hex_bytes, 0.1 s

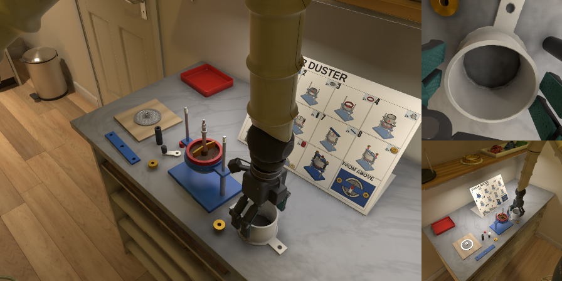R 111 630 468, 0 100 0, 77 0 64, 103. Base. Camera 680, 0 65 76, 100 0 0

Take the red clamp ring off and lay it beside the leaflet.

7FE80177F800800800150800800800
